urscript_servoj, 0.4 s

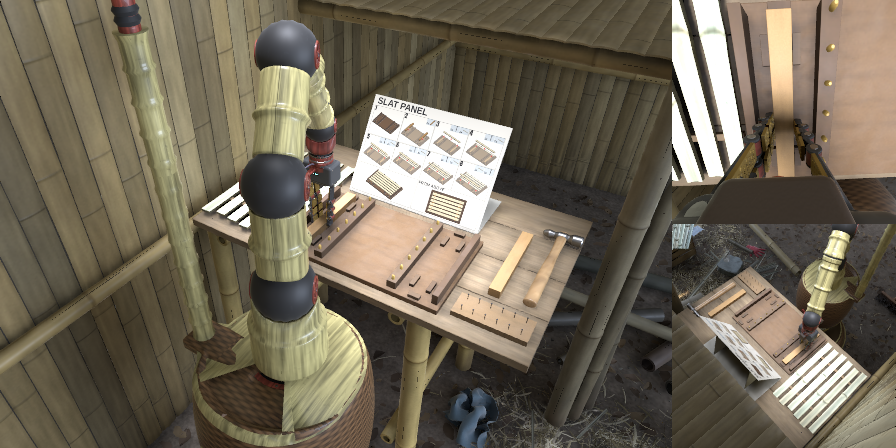R joints -25 3 31 105 0 42 26, 455 203 829, -2 -1 -100, -1 -100 1, 29. Torso joints 76. Base. Camera -522 -485 1713, 66 44 -61, 54 -84 -2
servoj([-0.4440, 0.0460, 0.5451, 1.8345, 0.0012, 0.7307, 0.4506])
rq_move(199)
set_torso([0.076])
set_base([0.000, 0.000, 0.0000])

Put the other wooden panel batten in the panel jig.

servoj([-0.4462, 0.0427, 0.5475, 1.8383, -0.0040, 0.7217, 0.4599])
rq_move(179)
